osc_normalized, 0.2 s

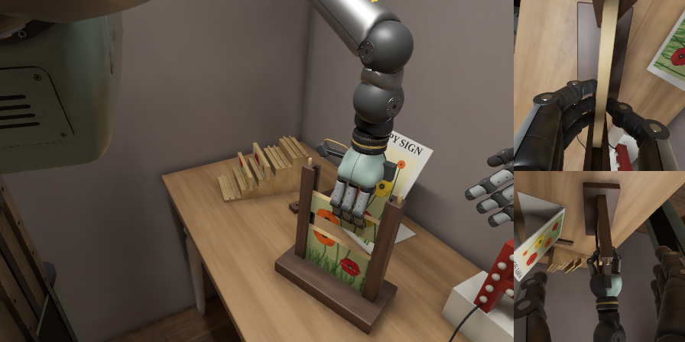R 627 -114 1130, -38 48 -79, -78 -62 0, 126, tips 0 -75 145, 23 74 147, 0 74 147, -23 74 147. L 503 28 984, 0 0 -100, 86 51 0, 7, tips 0 15 145, 23 -10 147, 0 -10 147, -23 -10 147. Base. Camera 173 -411 1399, 24 82 -53, 96 -28 0

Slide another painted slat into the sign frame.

[0.000, 0.000, 0.000, 0.000, 0.000, 0.000, -1.00, 0.000, 0.000, 0.000, 0.000, 0.000, 0.000, 0.000, 0.000, 0.000, 0.000, 0.000, 0.000, 0.002, -0.002, -0.030, 0.000, 0.000, 0.000, 1.00, 0.000, 0.000, 0.000, 0.000, 0.000, 0.000, 0.000, 0.000, 0.000, 0.000, 0.000, 0.000, 0.000, 0.000, 0.000]
